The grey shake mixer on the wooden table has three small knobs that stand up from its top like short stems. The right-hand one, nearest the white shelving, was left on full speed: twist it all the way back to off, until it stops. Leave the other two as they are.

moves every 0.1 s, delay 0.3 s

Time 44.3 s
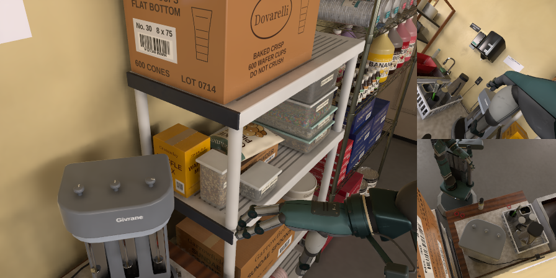C532 R523619350453588509416452526096t515488623i521606624m504606625e609669332

hold
R498501503499501500500
R494502507498503500500
R489504513497505501500
R485505517496507501500
R483506522495509501500
R481507526495510502500
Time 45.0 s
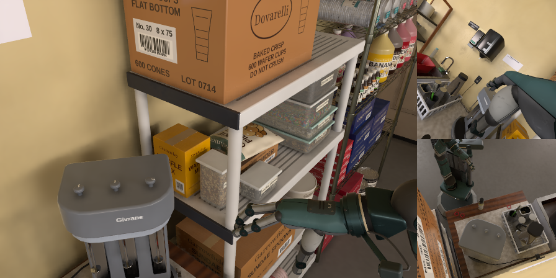C532 R521620352453588509417453530096t515488623i521606624m504606625e608668332

R481507527495510502500
R482506528495510502500
R481506529495509502500
R481506529495509502500
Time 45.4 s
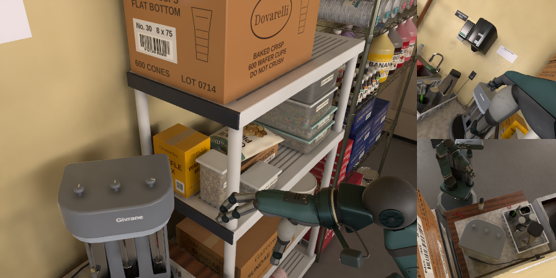C532 R514623362452587508423454543096t515488623i521606624m504606625e605668332

R482505529495509503500
R482504530495509503500
R482504530495508503500
R481506530495508502500
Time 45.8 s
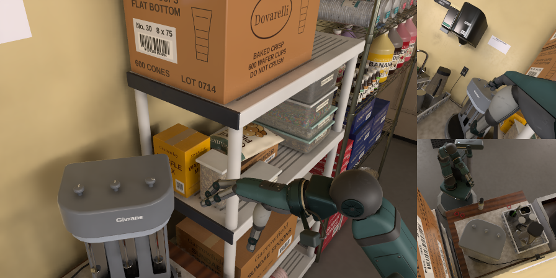C532 R505625373451587507430456557096t515488623i521606624m504606625e599667334

R481507530495508503500
R481507530495507503500
R483506529495507503500
R483506527496506503500
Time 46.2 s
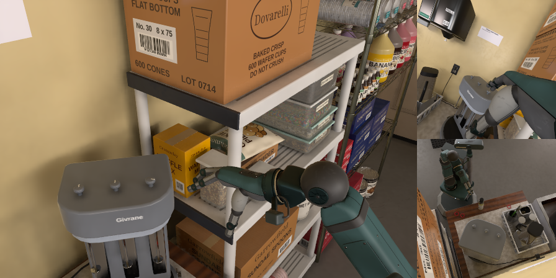C532 R497627385449586506439459568096t515488623i521606624m504606625e591667337

R486505522497505502500
R490503516497503502500
R494502510498502501500
hold
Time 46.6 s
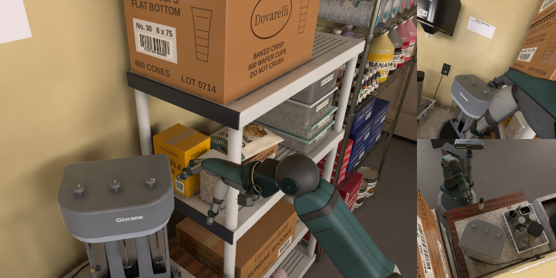C532 R489630397446584505448461576096t515488623i521606624m504606625e583668343

hold
hold
hold
hold
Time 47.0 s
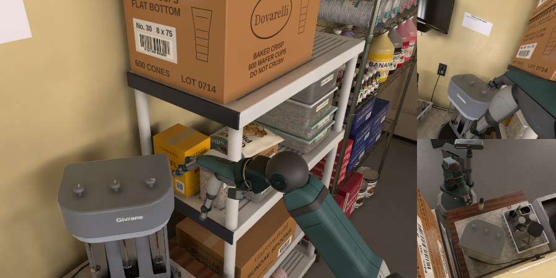C532 R487631400445583504450463578096t515488623i521606624m504606625e579668346

hold
R500500501
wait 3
R501500500
hold
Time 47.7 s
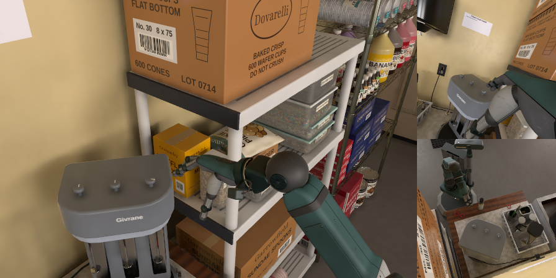C532 R487631400445583505450463578096t515488623i521606624m504606625e579668346

hold
Re506495496
Re508492494
Re511489492
Re515485490
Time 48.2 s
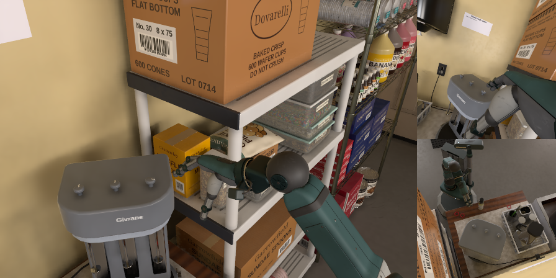C532 R487631400445583505450463578096t515488623i521606624m504606625e579668346

Re518481487
Re518481487
Re518481487
Re518481487
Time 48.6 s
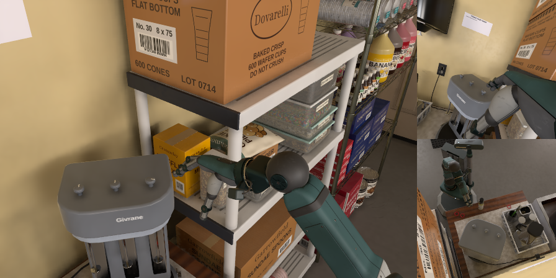C532 R487631400445583505450463578096t515488623i521606624m504606625e579668346

Re518481487
Re518481487
Re518481487
Re518481487
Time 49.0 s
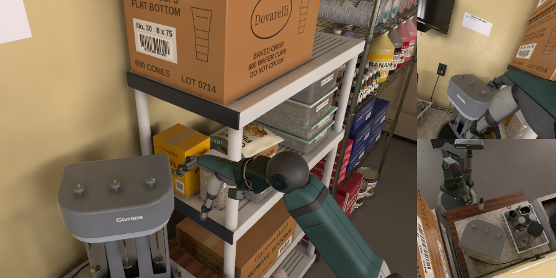C532 R487631400445583505450463578096t515488623i521606624m504606625e579668346

Re518481487
Re518481487
Re518481487
Re518481487
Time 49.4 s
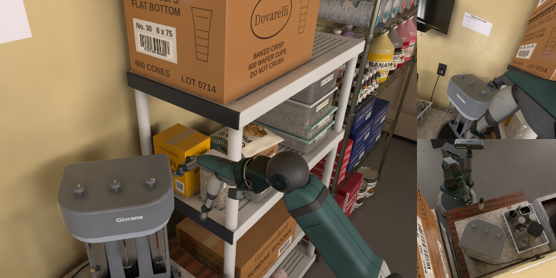C532 R487631400445583505450463578096t515488623i521606624m504606625e579668346

Re518481487
Re518481487
Re518481487
Re518481487
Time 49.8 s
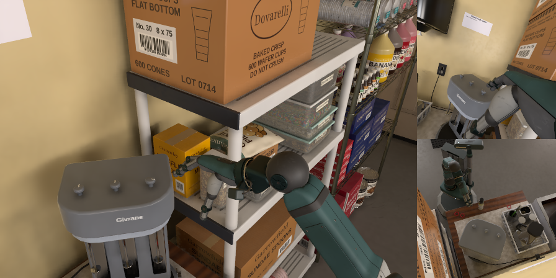C532 R487631400445583505450463578096t515488623i521606624m504606625e579668346

Re518481487
Re518481487
R500500500500500500500
hold
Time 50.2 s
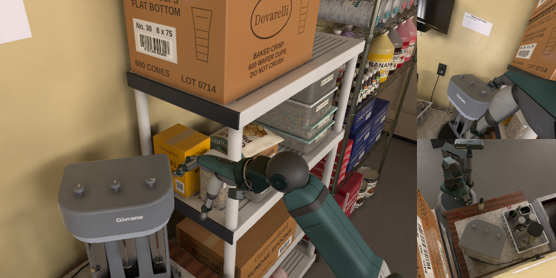C532 R487631400445583505450463578096t515488623i521606624m504606625e579668346

hold
Re503497498
Re507494495
Re509491494
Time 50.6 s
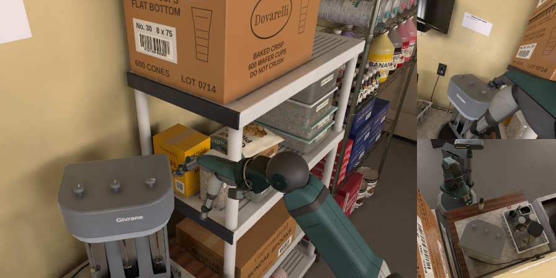C532 R487631400445583505450463578096t515488623i521606624m504606625e579668346

R501500500e511489492
Re513486491
Re514484491
Re514483491
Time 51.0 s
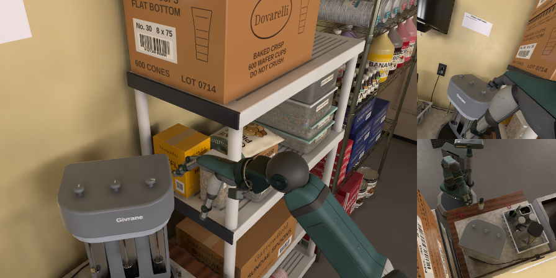C532 R487631400445583505450463578096t515488623i521606624m504606625e581666344

R500501500e514482490
Re514480490
Re514479491
Re513479491
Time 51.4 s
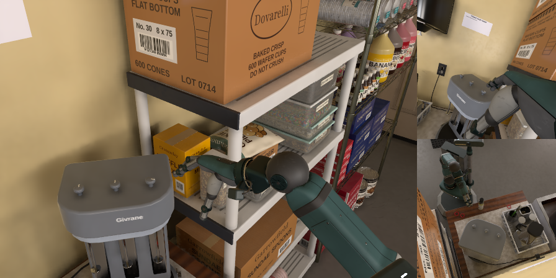C532 R487631400445583505450463578096t515488623i521606624m504606625e587660340

Re512479492
Re511479492
Re511479493
Re510479493
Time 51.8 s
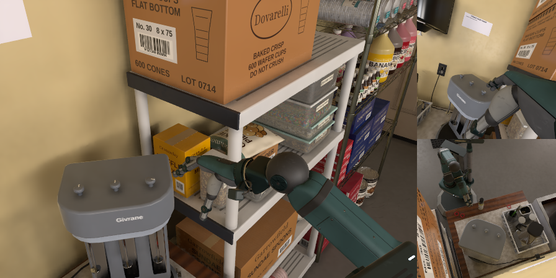C532 R487631400445583505450463578096t515488623i521606624m504606625e593651336

Re509479494
Re508479494
Re508479495
Re507479495
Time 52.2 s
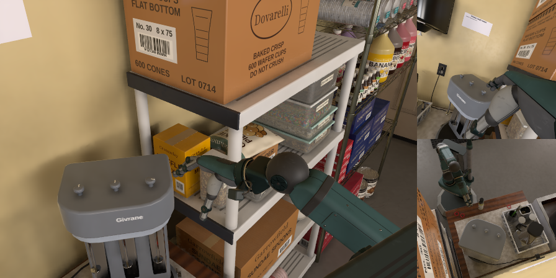C532 R487631400445583505450463578096t515488623i521606624m504606625e598640333

Re507479495
R500499500e506481496
Re504484497
Re503487498
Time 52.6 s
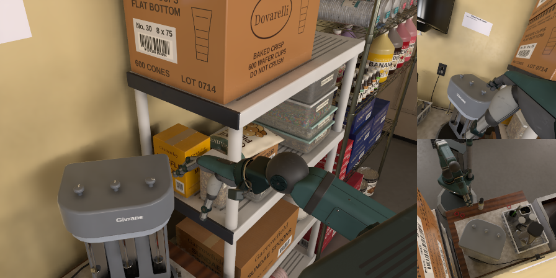C532 R487631400445583505450463578096t515488623i521606624m504606625e601633331

Re503489498
R501499500e502491498
Re502493499
hold
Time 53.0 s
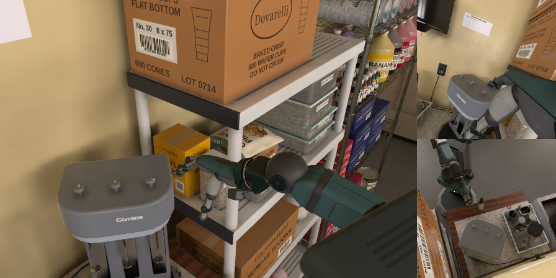C532 R487631400445583505450463578096t515488623i521606624m504606625e602626330

hold
hold
hold
R498499503498501499500
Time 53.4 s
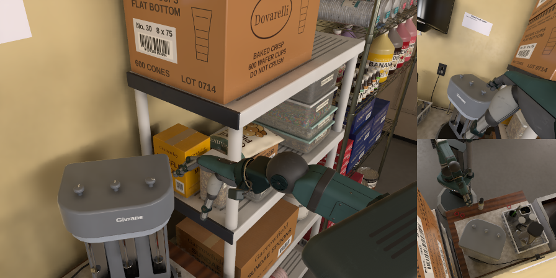C532 R487631400445583505450463578096t515488623i521606624m504606625e603623329

R495500506496502499500
R492501510494503498500
R490500513493504498500
R489500516492505497500
R487501517490505497500
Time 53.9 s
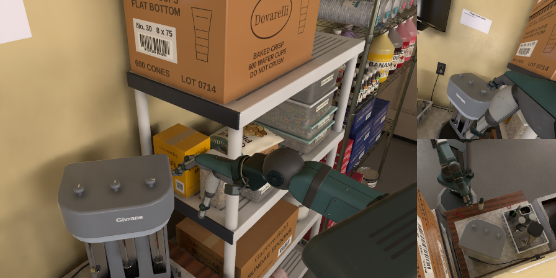C532 R485631402447584502452468581096t515488623i521606624m504606625e600623332

R486502517490506497500
R487502518490506497500
R489501517491506497500
R490500516493505498500
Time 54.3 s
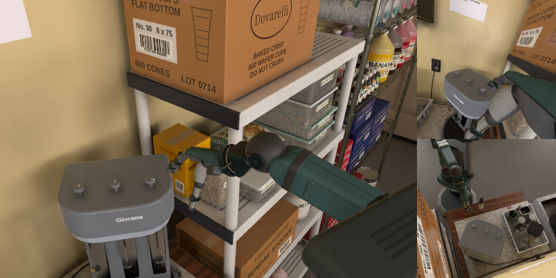C532 R481631408450586495456480587096t515488623i521606624m504606625e592622337

R492499512495504498500
R495499508496503499500
hold
R500500501499501500500
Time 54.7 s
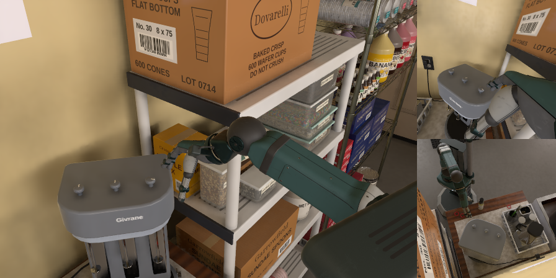C532 R476632415453587487463493593096t515488623i521606624m504606625e580624346

hold
R500500500500500500500
hold
hold
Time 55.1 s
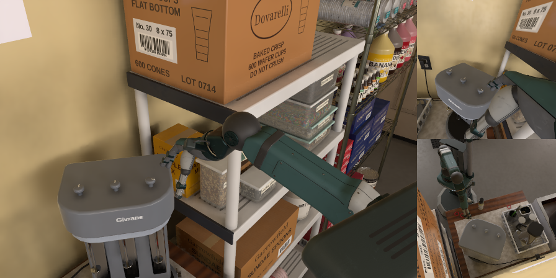C532 R475632416453587486465496593096t515488623i521606624m504606625e578624348

R500499500
R500499499
R500499499
hold
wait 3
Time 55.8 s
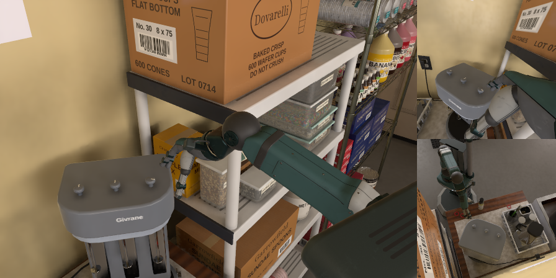C532 R475632416453587486464496593096t515488623i521606624m504606625e578624348

hold
Re501496499
hold
Re503493498
R500501500e503492498
Re503490498
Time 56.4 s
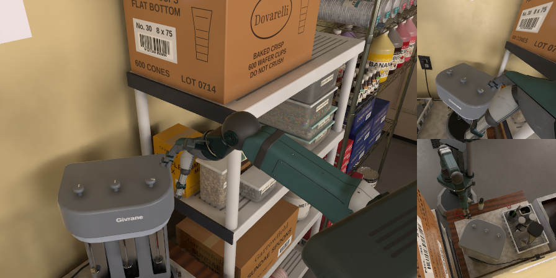C532 R475632416453587486464496593096t515488623i521606624m504606625e578624347

Re503490498
Re503489498
Re503488497
Re503487497
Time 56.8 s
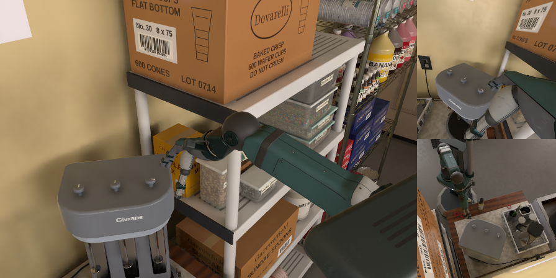C532 R475632416453587486464496593096t515488623i521606624m504606625e579620347

Re503485497
Re504484497
Re503483497
Re503483498
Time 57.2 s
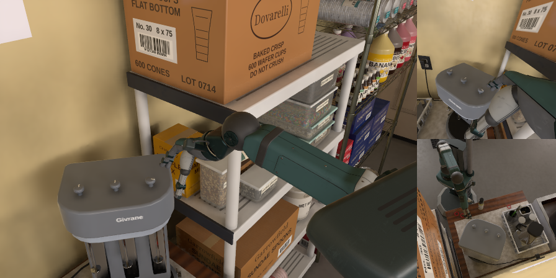C532 R475632416453587486464496593096t515488623i521606624m504606625e580615346

Re503482498
Re503481498
Re503480498
Re502479498
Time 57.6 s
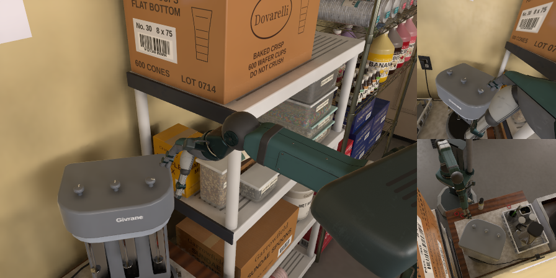C532 R475632415453587486464496593096t515488623i521606624m504606625e582608345

Re502478498
Re502478499
Re501478499
Re501478500
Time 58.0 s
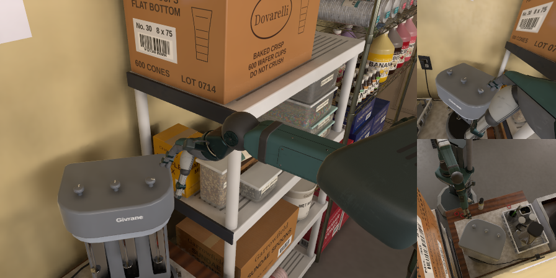C532 R475632416453587486464496593096t515488623i521606624m504606625e583600344

Re500478500
Re500479500
Re499479501
Re499479501
